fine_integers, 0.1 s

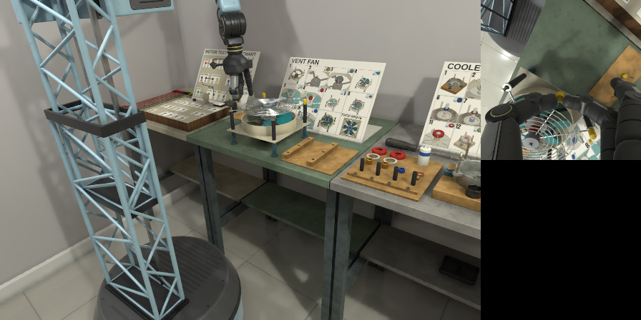R 454 -103 955, 0 0 -100, 90 43 0, 7, tips 0 -18 158, 30 95 176, 0 13 160, -30 99 175. Camera -541 -924 1322, 68 58 -45, 61 -79 -8
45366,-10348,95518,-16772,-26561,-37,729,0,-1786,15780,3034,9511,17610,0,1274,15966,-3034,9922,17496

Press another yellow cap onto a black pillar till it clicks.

40089,-12457,97709,-15781,-27065,48,0,0,-1454,15572,3034,9498,17618,0,731,15699,-3034,9906,17505
